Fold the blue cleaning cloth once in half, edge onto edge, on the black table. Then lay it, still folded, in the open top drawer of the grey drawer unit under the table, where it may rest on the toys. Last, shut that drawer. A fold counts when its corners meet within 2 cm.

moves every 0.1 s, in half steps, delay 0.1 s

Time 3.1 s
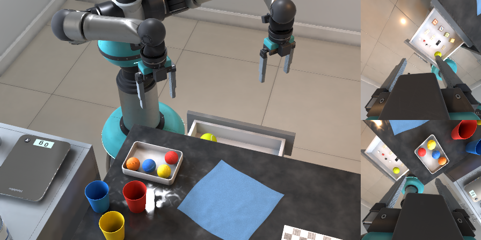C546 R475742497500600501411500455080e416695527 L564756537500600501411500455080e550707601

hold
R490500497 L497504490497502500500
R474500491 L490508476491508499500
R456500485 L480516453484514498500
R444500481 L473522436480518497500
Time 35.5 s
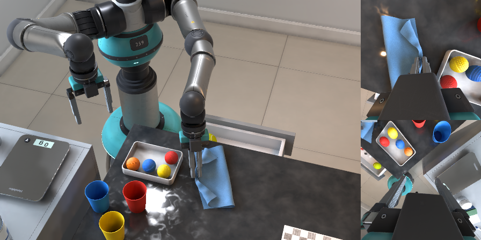C546 R432742484500600501411500455080e384702527 L502792469504595470401500489007e506736554

hold
hold
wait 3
L500500500501500496500
L501500498500500490500
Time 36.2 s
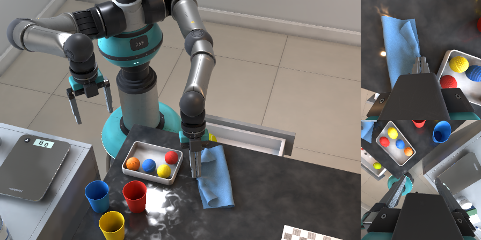C546 R432742484500600501411500455080e384702527 L502792469504595470401501489002e506736554

L501498498499500482500
L502496501499500474500
L502496501500500470500
L503496500501502468500
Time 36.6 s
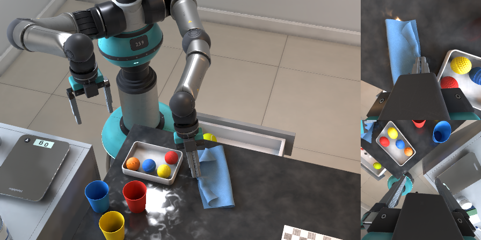C546 R432742484500600501411500455080e384702527 L503791469518593469402516489002e504735554

L502496501502502467500e460492493
L502494501499500467500
L501492498500500470500
L500494500500502473500
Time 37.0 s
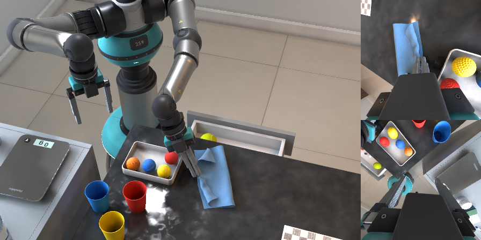C546 R432742484500600501411500455080e384701527 L503790469540586469408539490002e497733553

L500496500499502477500
L502498501499500484500
L500500500500500493500
hold
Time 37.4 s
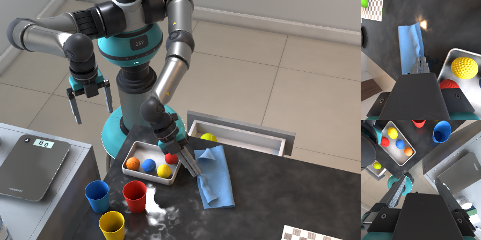C546 R432742484500600501411500455080e384701527 L503789469551580468415551491002e492735552

hold
hold
hold
hold
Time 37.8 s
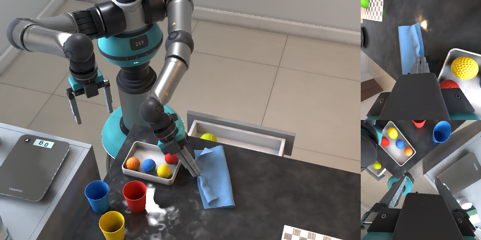C546 R432742484500600501411500455080e384701527 L503789469552580468415552491002e491735552

hold
hold
hold
hold
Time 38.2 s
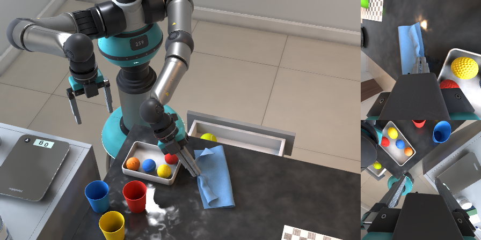C546 R432742484500600501411500455080e384701527 L503789469552580468415552491002e491735552

hold
hold
hold
hold
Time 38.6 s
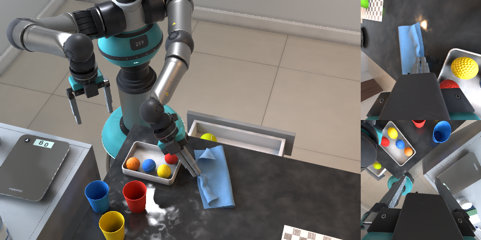C546 R432742484500600501411500455080e384701527 L503789469552580468415552491002e491735552

hold
hold
hold
L502500501497494500500
L502500501494488505500
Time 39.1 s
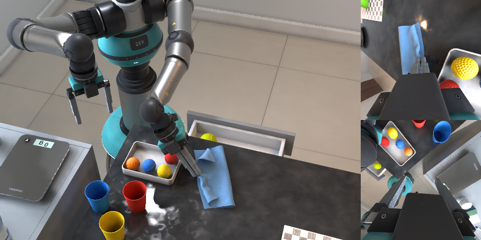C546 R432742484500600501411500455080e384701527 L503789469552580468415552491002e491735552

L499500502490482507500
L502498501484476508500
L502498501482472511500
L502498501482472511500
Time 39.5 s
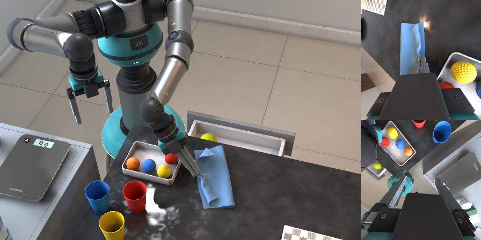C546 R432742484500600501411500455080e384701527 L503789469552580469415546476002e491735552

L502498501482472511500
L500500503482470511500
L502498501481470513500
L502500501481470513500
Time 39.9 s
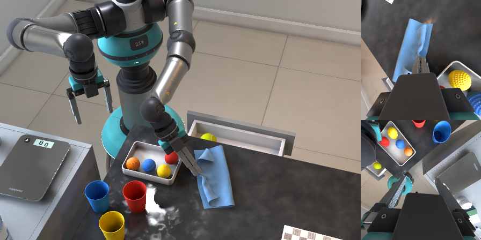C546 R432742484500600501411500455080e384701527 L504789469552580469419534452002e493735552

L502498501482472511500
L499500502483474510500
L500498500487480508500
L502500501491486506500
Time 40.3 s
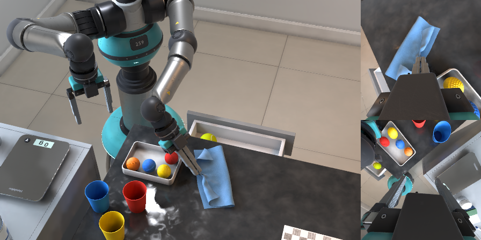C546 R432742484500600501411500455080e384701527 L504789469551580468429519432002e494734552

hold
hold
hold
hold
